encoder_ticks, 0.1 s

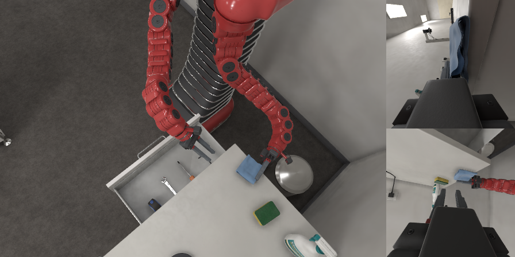R joints -30 21 -11 13 38 -29 122, 424 452 323, -28 77 -57, -93 -36 -3, 25. L joints 58 7 24 8 142 -30 159, 295 648 198, 97 24 4, 4 1 -100, 4. Torso joints 678. Camera 739 561 1395, -29 -21 -93, -75 66 9
1708,2287,1927,2191,2481,1724,3435,25,2711,2125,2323,2135,3659,1710,3857,4,678

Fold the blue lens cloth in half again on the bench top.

1708,2287,1927,2191,2481,1724,3435,25,2712,2123,2325,2140,3663,1713,3867,10,678
